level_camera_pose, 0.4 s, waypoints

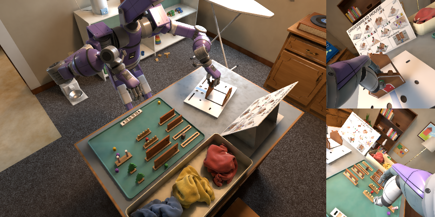R -148 723 723, 0 100 0, 79 0 -61, 41, tips 15 19 124, 21 75 126, 4 75 126, -13 75 122. L 308 902 976, 2 100 -5, -83 5 56, 3, tips 16 -36 124, 23 -54 126, 6 -54 125, -10 -43 55. Base. Camera 1816, 0 76 65, 100 1 0
R463681431500600500579500439041t500500500i500500500m500500500r500500500 L577725494502600495417505556003t500500500i500500500m500500500r500500500 B500500500

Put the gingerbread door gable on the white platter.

R463681431500600500579500439040m500499500 L577727494502600495417505556000t502484494i498508497m500508496
